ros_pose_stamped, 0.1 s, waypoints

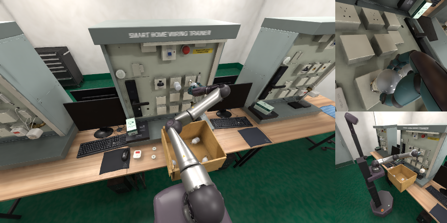R 705 -204 515, 100 0 0, 0 78 -63, 51, tips 14 13 125, 24 79 126, 7 80 126, -9 40 66, -21 39 59. Base. Head -12 43. Camera 25 137 950, 71 -15 -68, -20 -98 0
pose: {position: {x: 0.7046, y: -0.2042, z: 0.5146}, orientation: {x: -0.234, y: 0.667, z: -0.235, w: 0.667}}
gripper: {position: 0.0514}
thumb: {thumb_x: 0.0142, thumb_y: 0.0130, thumb_z: 0.1247}
index: {index_x: 0.0241, index_y: 0.0791, index_z: 0.1256}
middle: {middle_x: 0.0067, middle_y: 0.0797, middle_z: 0.1259}
ring: {ring_x: -0.0095, ring_y: 0.0398, ring_z: 0.0661}
little: {little_x: -0.0209, little_y: 0.0394, little_z: 0.0593}
base: {forward: 0.0000, left: 0.0000, turn_left: 0.000}
head: {pan: -0.202, tilt: 0.751}

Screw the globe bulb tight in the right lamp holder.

pose: {position: {x: 0.7048, y: -0.2044, z: 0.5159}, orientation: {x: -0.113, y: 0.697, z: -0.114, w: 0.698}}
gripper: {position: 0.0372}
thumb: {thumb_x: 0.0155, thumb_y: 0.0134, thumb_z: 0.1246}
index: {index_x: 0.0239, index_y: 0.0782, index_z: 0.1255}
middle: {middle_x: 0.0066, middle_y: 0.0789, middle_z: 0.1256}
little: {little_x: -0.0207, little_y: 0.0394, little_z: 0.0593}
base: {forward: -0.0002, left: -0.0003, turn_left: 0.000}
head: {pan: -0.199, tilt: 0.752}
